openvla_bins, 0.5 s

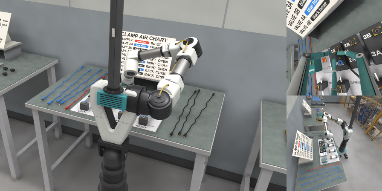R -127 -52 1866, -20 36 91, 16 93 -33, 23, tips 0 -18 199, 16 9 199, -16 9 200. Base. Camera 1803, 5 -87 -48

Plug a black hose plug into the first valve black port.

127 137 134 129 129 128 34 128 128 128 128 128 128 128 128 128 128 128 128
